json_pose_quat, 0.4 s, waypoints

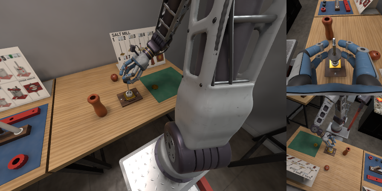R 694 46 169, 0 82 -57, 100 0 0, 22, tips 18 -21 145, 18 17 144, -18 26 146, -18 -25 146. Camera 299 153 483, 57 -31 -76, -48 -88 0
{"arm": {"position": [0.694, 0.046, 0.169], "rotation": [0.328, -0.627, -0.626, -0.326], "gripper": 0.022, "thumb": [0.018, -0.021, 0.145], "index": [0.018, 0.017, 0.144], "middle": [-0.018, 0.026, 0.146], "ring": [-0.018, -0.025, 0.146]}}

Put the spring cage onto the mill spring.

{"arm": {"position": [0.694, 0.046, 0.158], "rotation": [0.328, -0.628, -0.626, -0.326], "thumb": [0.018, -0.021, 0.144], "middle": [-0.018, 0.018, 0.144], "ring": [-0.018, -0.018, 0.143]}}
